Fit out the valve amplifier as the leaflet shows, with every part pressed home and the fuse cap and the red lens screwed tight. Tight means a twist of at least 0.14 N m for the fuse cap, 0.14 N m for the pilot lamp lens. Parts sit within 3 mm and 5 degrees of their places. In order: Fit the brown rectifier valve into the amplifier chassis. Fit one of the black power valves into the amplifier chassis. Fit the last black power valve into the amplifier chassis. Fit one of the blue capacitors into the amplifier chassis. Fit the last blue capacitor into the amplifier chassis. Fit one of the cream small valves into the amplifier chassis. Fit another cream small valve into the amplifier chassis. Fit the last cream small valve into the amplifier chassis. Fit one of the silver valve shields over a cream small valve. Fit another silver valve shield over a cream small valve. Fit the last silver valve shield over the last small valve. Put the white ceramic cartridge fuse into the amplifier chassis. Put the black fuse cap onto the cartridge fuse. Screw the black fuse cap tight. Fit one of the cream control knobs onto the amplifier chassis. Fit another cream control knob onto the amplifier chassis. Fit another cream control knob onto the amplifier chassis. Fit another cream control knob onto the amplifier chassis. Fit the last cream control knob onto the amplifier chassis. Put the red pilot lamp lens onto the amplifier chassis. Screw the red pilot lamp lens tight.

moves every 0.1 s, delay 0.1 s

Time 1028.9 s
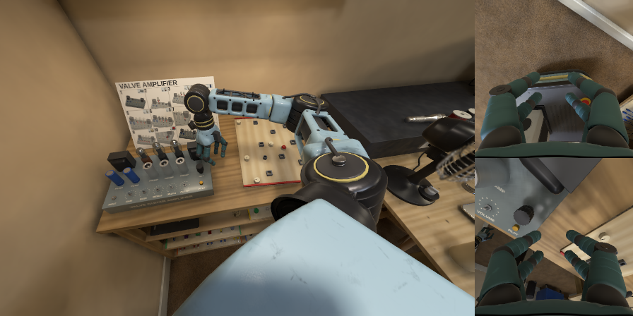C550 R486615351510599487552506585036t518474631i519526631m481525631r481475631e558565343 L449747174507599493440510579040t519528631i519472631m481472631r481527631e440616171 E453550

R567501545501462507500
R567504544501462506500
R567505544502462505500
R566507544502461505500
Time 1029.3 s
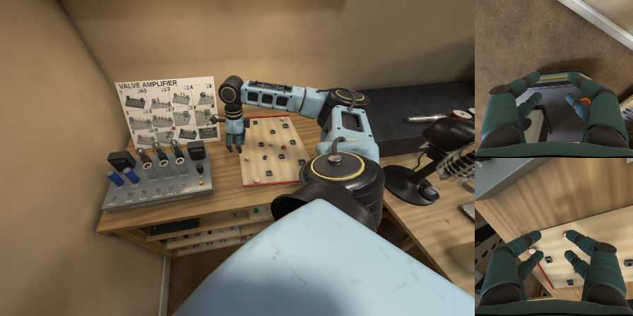C550 R507616366506599491511508599036t518474631i519526631m481525631r481475631e575558337 L448747174507600493440510579040t519528631i519472631m481472631r481527631e440616171 E453550

R566508544503461505500
R565511543503462504500
R562512541503465504500
R555514536503468503500
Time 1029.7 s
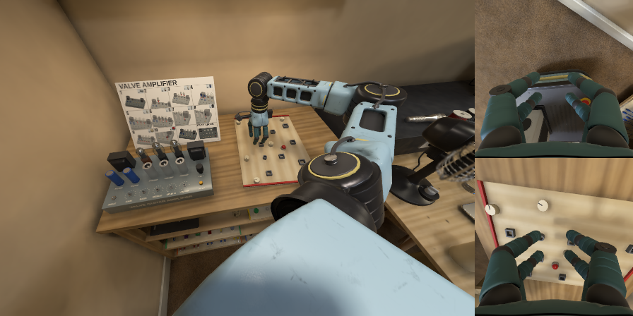C550 R529619381503600496467505594036t518474631i519526631m481525631r481475631e583552331 L448747174507600493440510579040t519528631i519472631m481472631r481527631e440616171 E453550

R547516530503473502500
R537517524503478501500
R528518518503483501500
R518520511502489501500
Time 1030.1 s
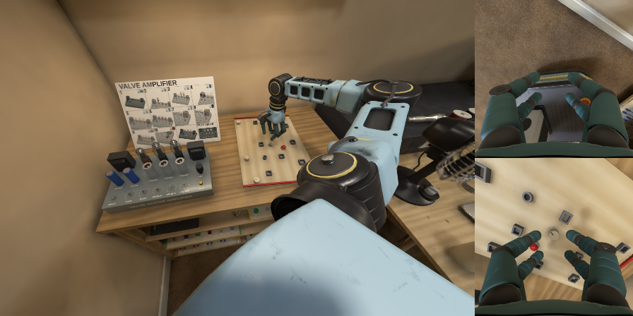C550 R544625391500600499441501581036t518474631i519526631m481525631r481475631e584551330 L448747174507600493440510579040t519528631i519472631m481472631r481527631e440616171 E453550

R510521506501494500500
R504520502501497500500
R501517500
R500511499
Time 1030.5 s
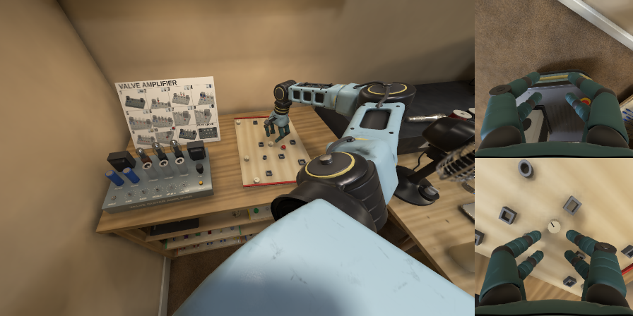C550 R547632394500600500435500576036t518474631i519526631m481525631r481475631e583553330 L448747174507599493440510579040t519528631i519472631m481472631r481527631e440616171 E453550

hold
hold
hold
hold
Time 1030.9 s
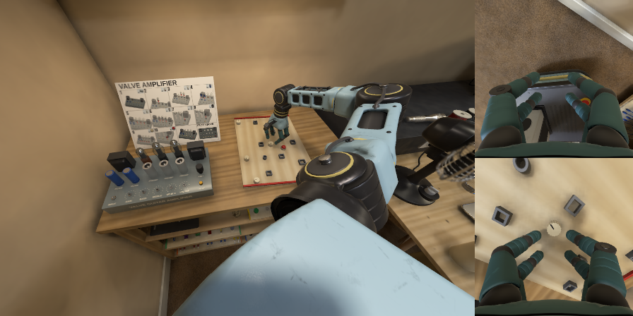C550 R547634394500600500434500576036t518474631i519526631m481525631r481475631e583553331 L448747174507599493440510579040t519528631i519472631m481472631r481527631e440616171 E453550

hold
hold
R499498499
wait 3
R499505498
R499510498500499500500
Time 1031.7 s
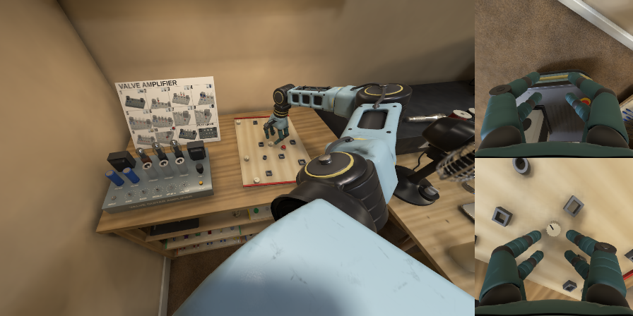C550 R547634394500600500434500576036t518474631i519526631m481525631r481475631e583553331 L448747174507599493440510579040t519528631i519472631m481472631r481527631e440616171 E453550

R499513499
R499512499500499500500
R500508499
R500504499
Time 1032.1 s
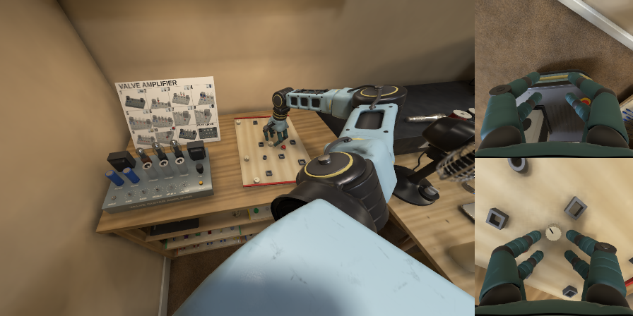C550 R547638394500600500434500575036t518474631i519526631m481525631r481475631e582554331 L448747174507599493440510579040t519528631i519472631m481472631r481527631e440616170 E453550

R500501499
hold
hold
Rt500505501i500493500m500493500r500505501
Rt500511501i500488500m500489500r500511501
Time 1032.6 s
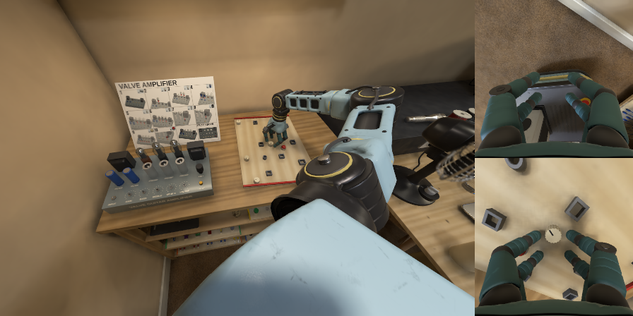C550 R547639394500600500434500575035t518474631i519526631m481525631r481475631e582555332 L448747174507599493440510579040t519528631i519472631m481472631r481527631e440616171 E453550

Rt500511500i500492499m500494499r500511500
Rt500506500i500494500m500494500r500506500
Rt500504498i500492497m500494498r500506497
Rt500511495i500479491m500482493r500516492
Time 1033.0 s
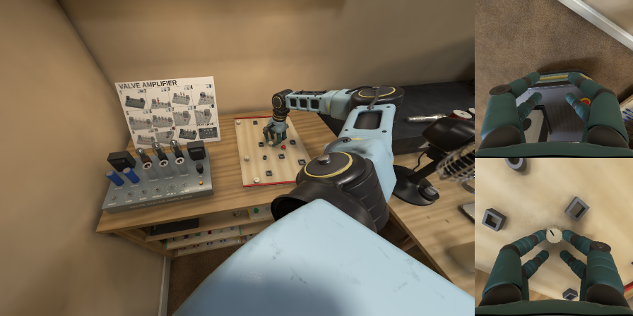C550 R547639394500600500434500575021t518482632i519520632m481517631r481485631e582555332 L448747174507599493440510579040t519528631i519472631m481472631r481527631e440616171 E453550

Rt500519491i500469484m500473486r500526486
Rt500521490i500467482m500475485r500525485
Rt500521490i500467482m500481488r500519489
hold
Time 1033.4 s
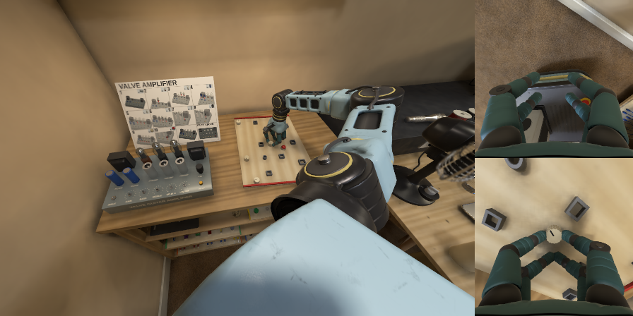C550 R547639394500600500434500575018t518483630i519518631m481505627r481495626e582555332 L448747174507599493440510579040t519528631i519472631m481472631r481527631e440616171 E453550

Rt500520491i500467483m500481489
R500500499
hold
hold
hold
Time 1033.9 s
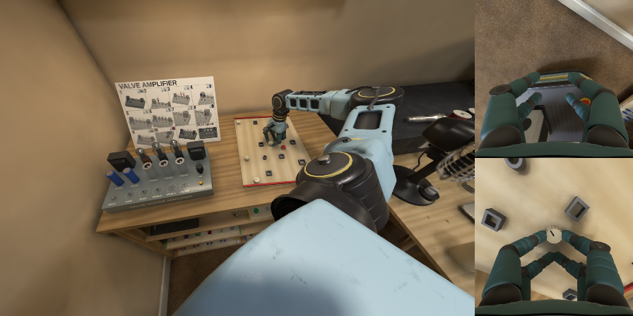C550 R547639394500600500434500575018t518483630i519518631m481505627r481495627e582555332 L448747174507599493440510579040t519528631i519472631m481472631r481527631e440616171 E453550

R500489498
R500478498
R500465496
R499459493
R499463487e513488489
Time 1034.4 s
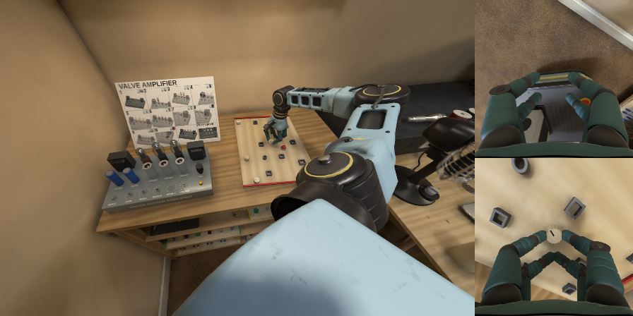C550 R547632393500600500434500575018t518483630i519518631m481505627r481495627e584551330 L448747174507599493440510579040t519528631i519472631m481472631r481527631e440616170 E453550

R499471483e512491489
R499483486
hold
R500497496
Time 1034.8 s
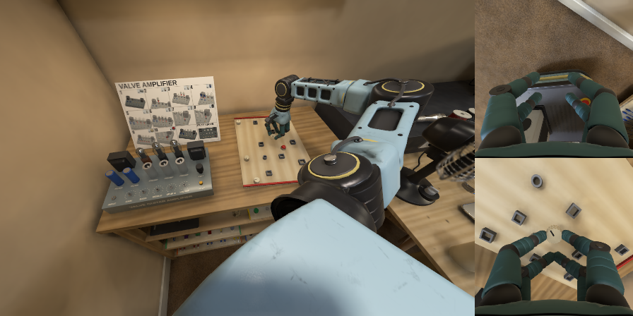C550 R547623389500600501434499575018t518484630i519518631m481505627r481495627e587549327 L448747174507600493440510579040t519528631i519472631m481472631r481527631e440616171 E453550

hold
hold
hold
B499499503
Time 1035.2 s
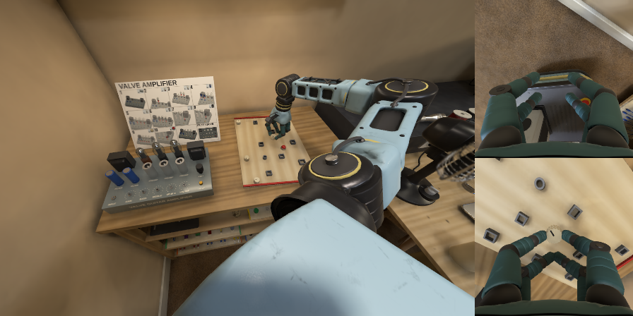C550 R547623388500600500434500575018t518484630i519518631m481505627r481495627e588549326 L448746174507599493440510579040t519528631i519472631m481472631r481527631e440616170 E453550

B497496510
B493492521
B489487533
B485483544
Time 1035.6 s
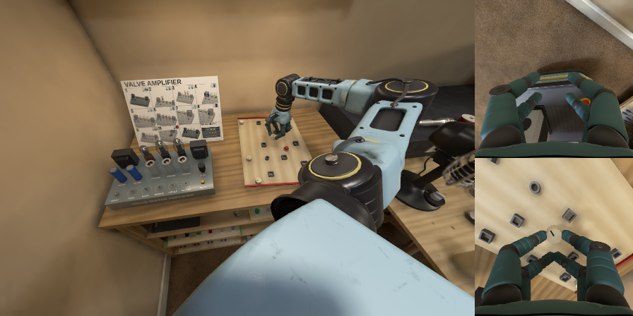C550 R547623388500600500434500575018t518484630i519518631m481505627r481495627e588549326 L449747174507599493440510579040t519528631i519472631m481472631r481527631e440616171 E453550

Ri500466481 B483479553
B480475562
B478472569
B477470575
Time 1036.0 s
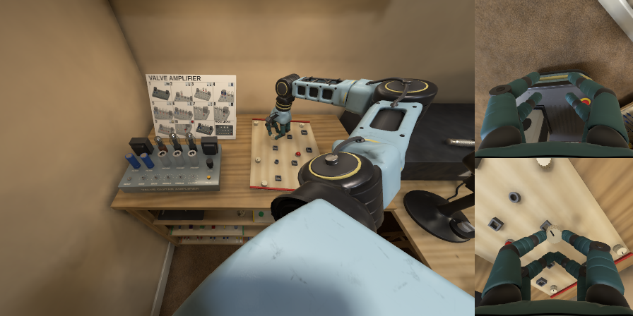C550 R547623389500600500434500575018t518483630i519518631m481505627r481495627e588549326 L449747174507599493440510579040t519528631i519472631m481472631r481527631e440616171 E453550

B476469578
B475468581
B475467581
B475467580
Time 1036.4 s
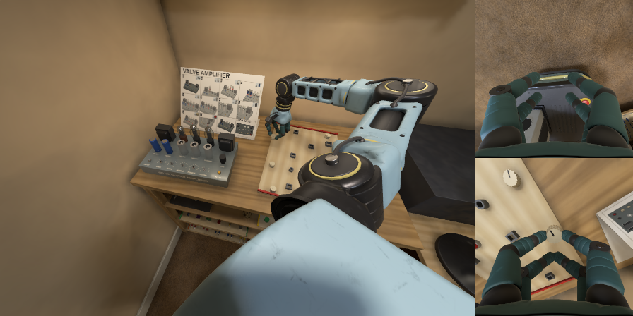C550 R547622389500600500434500575018t518483630i519518631m481505627r481495627e588549327 L448747174507600493440510579040t519528631i519472631m481472631r481527631e440616171 E453550

B476469576
B478471572
B480474566
B482477558
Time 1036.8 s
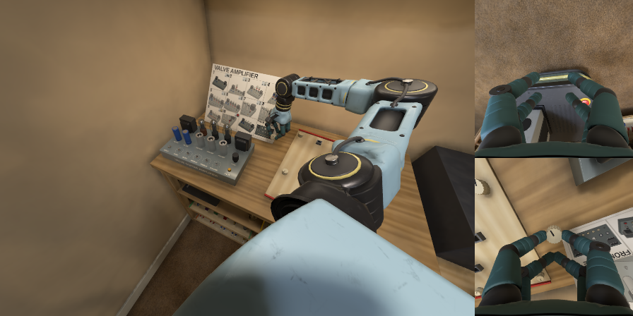C550 R547623389500600500434500575018t518483630i519518631m481505627r481495627e587549326 L448746174507600493440510579040t519528631i519472631m481472631r481527631e439616171 E453550

B484481548
B487485538
R499499499 B491490528
B495494516
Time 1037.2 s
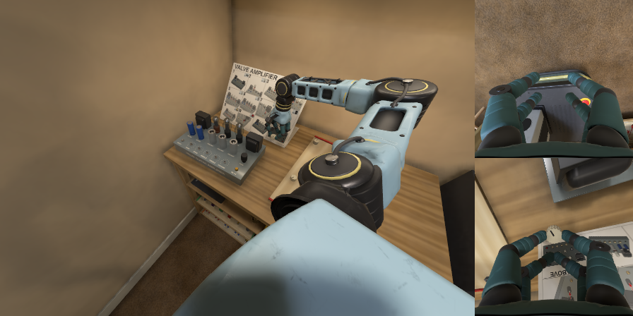C550 R546623388500600500434500575018t518483630i519518631m481505627r481495627e587549326 L448746174507600493440510579040t519528631i519472631m481472631r481527631e439616170 E453550

hold
hold
hold
hold
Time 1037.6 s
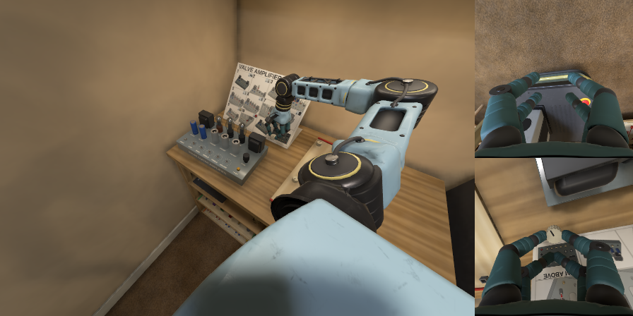C550 R547623388500600500434500575018t518483630i519518631m481505627r481495627e588549326 L448747174507599493440510579040t519528631i519472631m481472631r481527631e440616170 E453550

hold
R500487499
R497474499500498500500
R489459498500491500500
R477452496500481500500
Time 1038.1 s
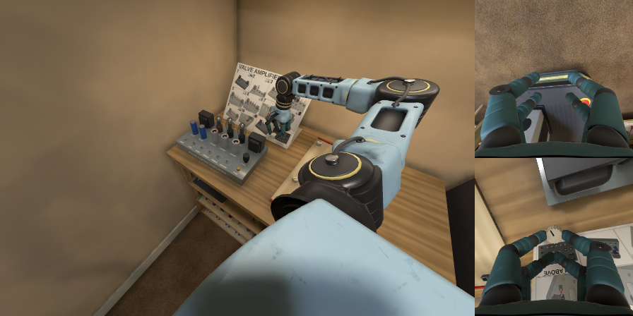C550 R546618389500600500433500574018t518483630i519518631m481505627r481495627e588548326 L448746174507599493440510579040t519528631i519472631m481472631r481527631e440616170 E453550

R459451495500467500500
R444454494500454500500
R430461493500442499500t500519492
R422468492500435499500
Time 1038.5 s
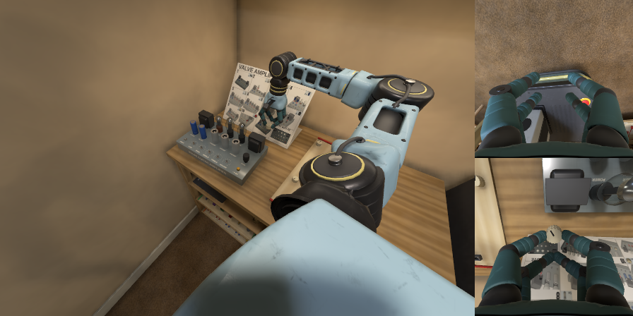C550 R533602387499600500410499544018t518483630i519518631m481505627r481495627e582551331 L448746174507600493440510579040t519528631i519472631m481472631r481527631e440616171 E453550

R417475492500432500500
R415481492500430500500e438520532
R414487491500430500500e432515528
R414491491500430500500e430508522
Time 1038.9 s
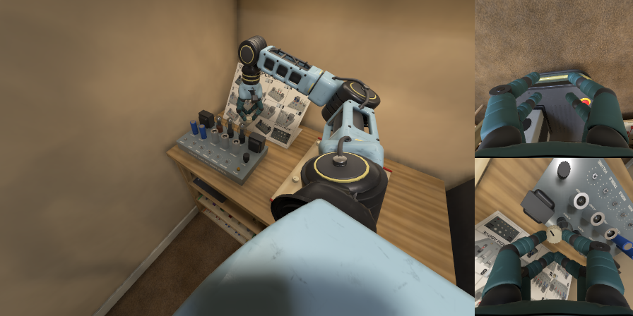C550 R506594385500600500405500468018t518483630i519518631m481505627r481495627e563558342 L448746174507599493440510579040t519528631i519472631m481472631r481527631e440616170 E453550

R415497490501430500500
R415501491501430500500
R417507491501431501500
R420512491501434501500
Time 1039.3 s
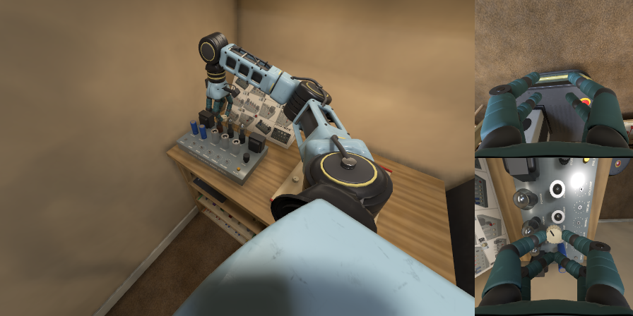C550 R479594383500600499457499410018t518483630i519518631m481505627r481495627e539560346 L449747174507599493440510579040t519528631i519472631m481472631r481527631e440616171 E453550

R429518491501440501500
R439522492502449501500
R453527494502460501500
R465531496502470501500
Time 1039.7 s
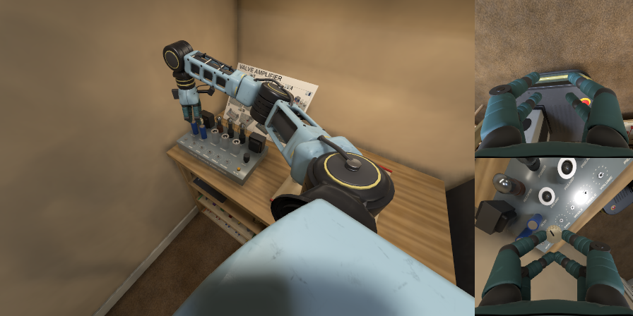C550 R456599381500600499521499402018t518483630i519518631m481505627r481495627e519560343 L449747174507599493440510579040t519528631i519472631m481472631r481527631e441616171 E453550

R478537498501481501500
R489542499501490501500
R496542499
R500539499
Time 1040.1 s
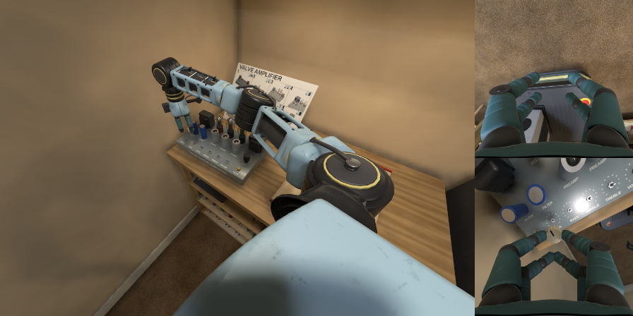C550 R448611380500600499542499409018t518483630i519518631m481505627r481495627e514564341 L449747174507599493440510579040t519528631i519472631m481472631r481527631e441616171 E453550

R501531499
R501522500
R501512500
R501505500
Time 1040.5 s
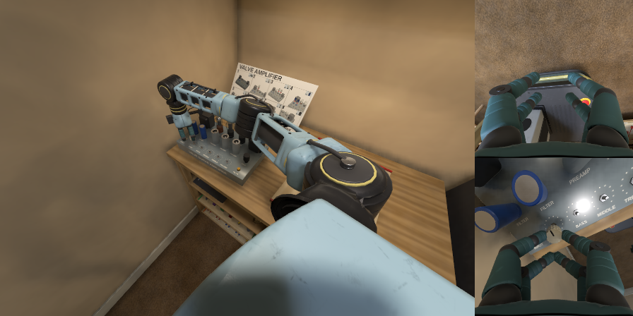C550 R448622380500600500543500409018t518483630i519518631m481505627r481495627e514567340 L449747174507599493440510579040t519528631i519472631m481472631r481527631e440616171 E453550

hold
R501500499
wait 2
R501500499499499499500t500522490i500461475m500477484r500523485
R501502499498498499500t500523490m500476484
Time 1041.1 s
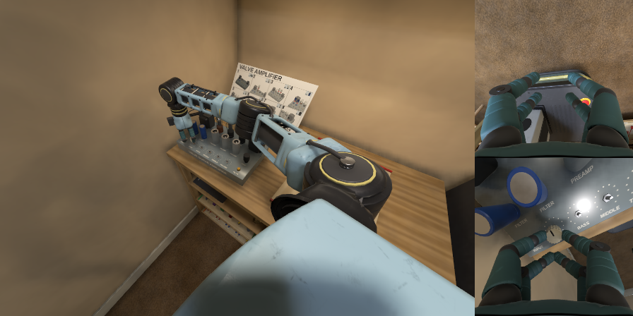C550 R448622380500600500542500409018t518483630i519518631m481505627r481495627e514568340 L449747174507599493440510579040t519528631i519472631m481472631r481527631e440616171 E453550

R501504499497498499500i500460474r500524484
R501506499m500476483
R501506500i500461475
R501506500m500476484r500523485
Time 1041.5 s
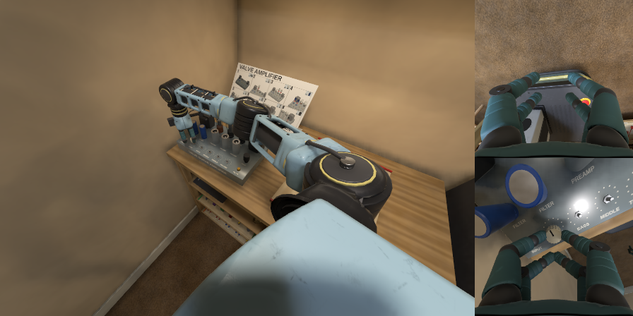C550 R448624380501600497544497410018t518483631i519517631m481505627r481495627e512568339 L449747174507599493440510579040t519528631i519472631m481472631r481527631e441616171 E453550

R501507499i500462476m500477484r500522485
R501507499
R501508499
R501507500t500522490i500463477m500478485r500522486
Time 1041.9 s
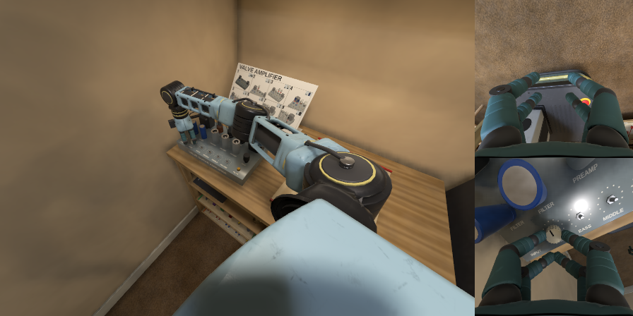C550 R448627380501600497544497410018t518483631i519517631m481505627r481495627e511569339 L449747174507599493440510579040t519528631i519472631m481472631r481527631e440616171 E453550

R501507499
R501509499
R501510500
R501510500t500524489i500462476m500476484r500523485
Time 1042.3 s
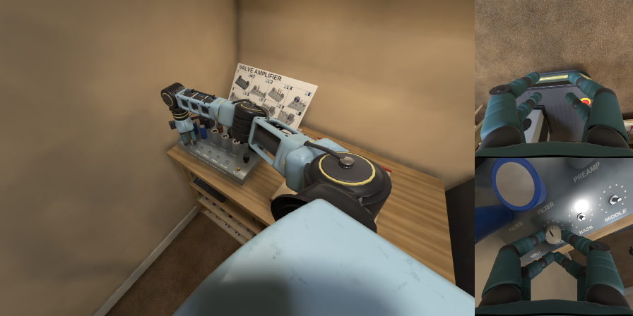C550 R448627381501600498544498410018t518483630i519516630m481505627r481495627e510569339 L449747174507600493440510579040t519528631i519472631m481472631r481527631e440616171 E453550

Rt500525488i500461474m500475482r500525483
Rt500527486i500462476m500474482
hold
hold
R501506500t500519492i500471485m500481488r500518489
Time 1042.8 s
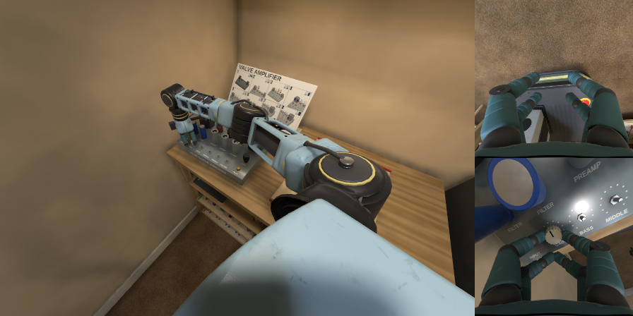C550 R448628381501600498544498410018t518483630i519517630m481505627r481495627e510569339 L448747174507600493440510579040t519528631i519472631m481472631r481527631e440616172 E453550

R501504500t500506498i500491497m500494497r500506497
R501502500t500498500i500501500m500501500r500499500
R501500500t500496500i500503500m500503500r500497500
R501499500t500495500i500505500m500506500r500493500
Rt500493501i500506500m500513502r500487502
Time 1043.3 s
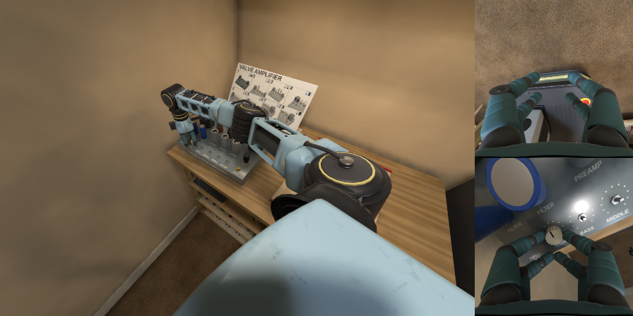C550 R448628380501600497544497410025t518479630i519521631m481509628r481492627e511569338 L449747174507599493440510579040t519528631i519472631m481472631r481527631e440616170 E453550

Rt500496501i500506500m500514503r500486503
Ri500503500m500512503r500488503
hold
Ri500499500m500504501r500496501
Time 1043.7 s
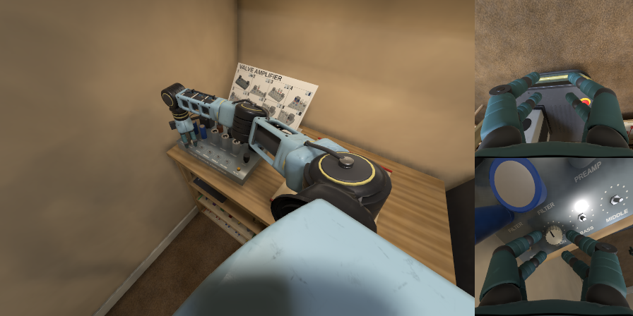C550 R448628380501600497544497410034t518475631i519525631m481522630r481478630e511569339 L449747174507599493440510579040t519528631i519472631m481472631r481527631e440616171 E453550

Rr500497501
hold
R502500499m500501500
hold
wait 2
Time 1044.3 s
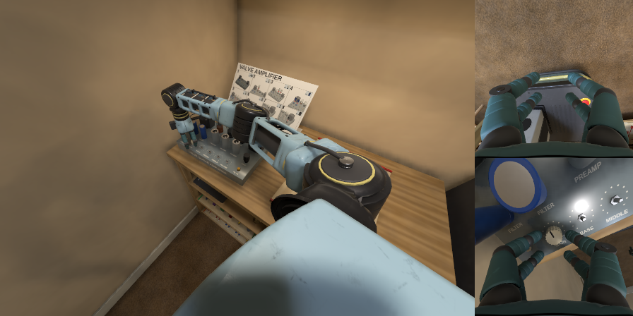C550 R448628380501600497544497410033t518475631i519525631m481524631r481476631e511569339 L449747174507599493440510579040t519528631i519472631m481472631r481527631e440616171 E453550

R501487499t500499500i500501500m500501500r500499500
R502474499e504487505
R508461498500503499500m500501500
R517454497500508499500
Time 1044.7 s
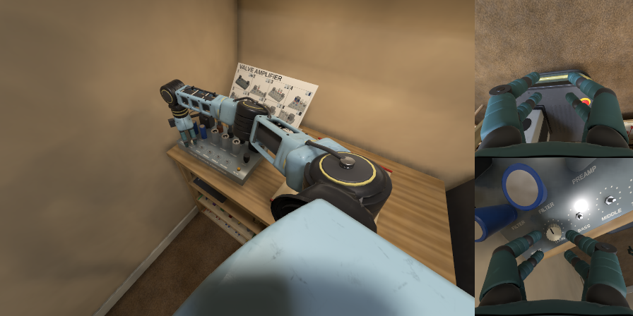C550 R449621380501600498544497410035t518474631i519525631m481525631r481475631e513566340 L449747174507599493440510579040t519528631i519472631m481472631r481527631e441616170 E453550

R533453495500516499500
R549454493500525498500
R565459491500533497500
R575465489500538497500
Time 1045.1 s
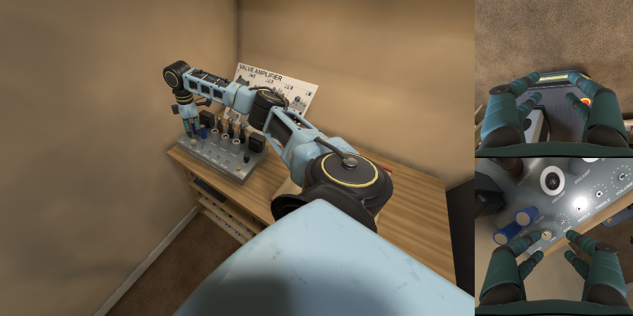C550 R462606378502600498521498402035t518474631i519525631m481525631r481475631e529563345 L449747174507599493440510579040t519528631i519472631m481472631r481527631e440616170 E453550

R581471488500541496500
R584476487500543496500
R585481486500544495500
R586484486500544495500
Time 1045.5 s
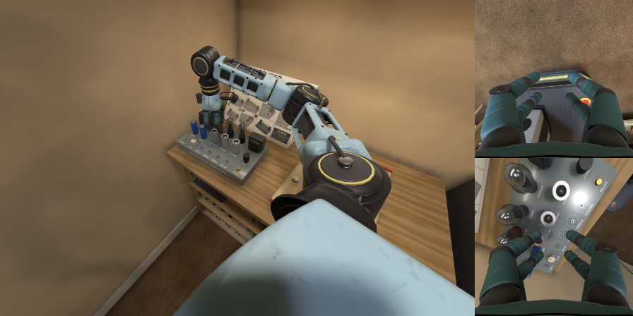C550 R488598375504600499474500404035t518474631i519525631m481525631r481475631e554561344 L449746174507600493440510579040t519528631i519472631m481472631r481527631e440616170 E453550

R587487487500544495500
R587489487501544496500
R587491486502545496500
R587492486502545496500e563468452
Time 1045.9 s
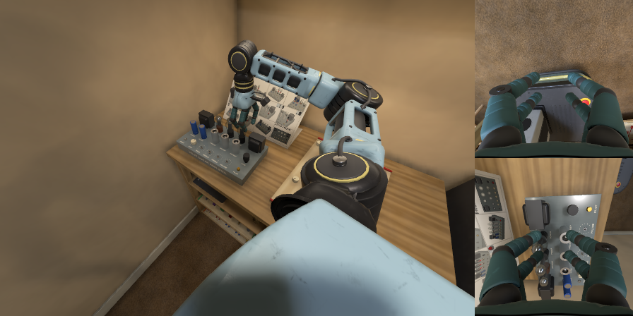C550 R517595371507600498431503428035t518474631i519525631m481525631r481475631e578553334 L448746174507600493440510579040t519528631i519472631m481472631r481527631e440616170 E453550

R587494486502545496500e555468446
R586496486503545496500e547471443
R587499486503545496500e540473440
R587500486504545495500e532477441
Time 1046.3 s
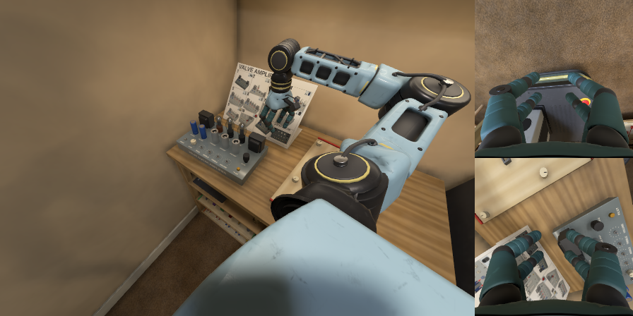C550 R545593367509600498405508471035t518474631i519525631m481525631r481475631e595543316 L448746174507600493440510579040t519528631i519472631m481472631r481527631e440616170 E453550

R587501486504545496500
R586502486505545496500
R586504487505545496500
R586506487505544495500
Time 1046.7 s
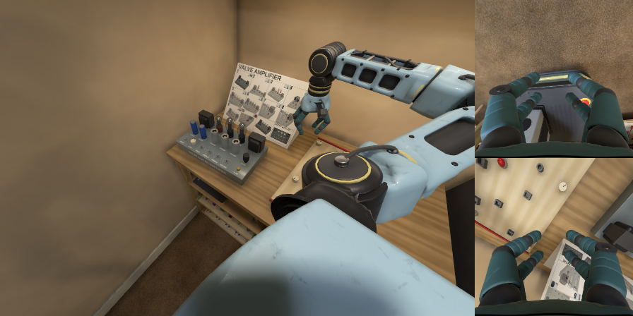C550 R573594363512599497403512522035t518474631i519525631m481525631r481475631e603537297 L448746174507600493440510579040t519528631i519472631m481472631r481527631e440616171 E453550

R586508487506544495500
R586510487506544495500
R585512487507544495500e504501474
R585514487507543495500
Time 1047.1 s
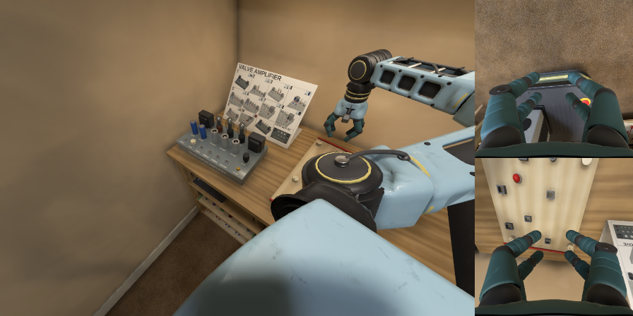C550 R602598359514599497427513567035t518474631i519525631m481525631r481475631e605535286 L448746174507600493440510579040t519528631i519472631m481472631r481527631e440616171 E453550

R584517487507543495500
R584521487507543495500
R581525488507542495500
R579528488508540495500
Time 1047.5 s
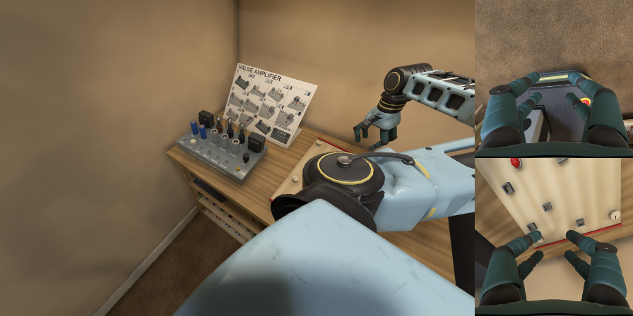C550 R629605355516599496468509594035t518474631i519525631m481525631r481475631e605538283 L448747174507600493440510579040t519528631i519472631m481472631r481527631e440616171 E453550

R571532489507536495500
R563535490506531495500
R550538493505525496500
R538540495504519496500
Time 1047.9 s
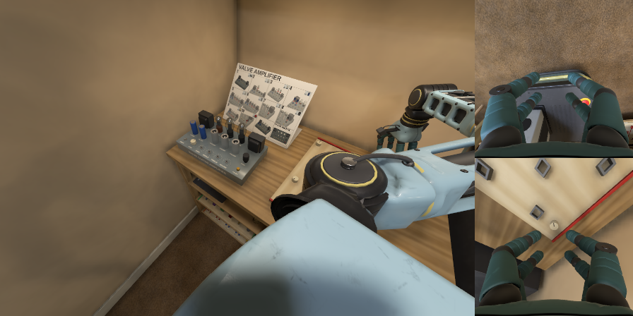C550 R651616352518598496505503600035t518474631i519525631m481525631r481475631e606545288 L448747174507600493440510579040t519528631i519472631m481472631r481527631e439616171 E453550

R524539497503513497500
R513536498502507497500
R505530500
R501522500
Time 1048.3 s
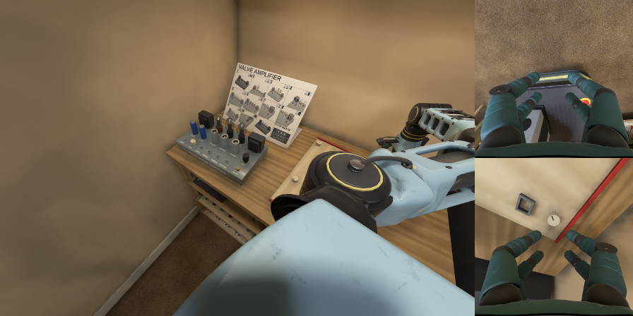C550 R657629351520598496517500598035t518474631i519525631m481525631r481475631e606552292 L448747174507600493440510579040t519528631i519472631m481472631r481527631e439616171 E453550

R500513501
hold
hold
hold
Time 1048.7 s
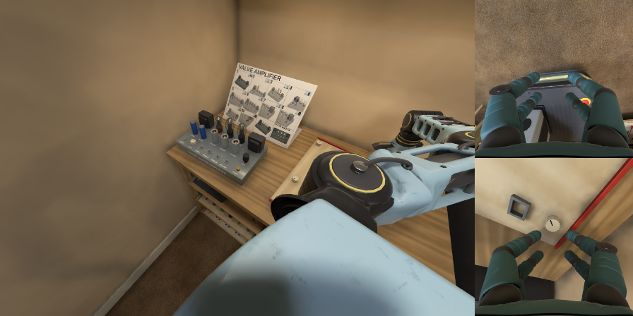C550 R658632351521598496517500599035t518474631i519525631m481525631r481475631e606554293 L448747174507600493440510579040t519528631i519472631m481472631r481527631e439616171 E453550

hold
hold
hold
R497500500
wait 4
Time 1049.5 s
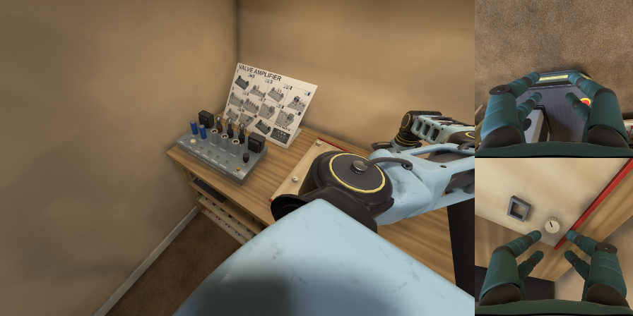C550 R657633351521598496517500599035t518474631i519525631m481525631r481475631e606554293 L448747174507600493440510579040t519528631i519472631m481472631r481527631e439616171 E453550

R498504499500501500500
R498509498
R498513499
R498513499
R498509500
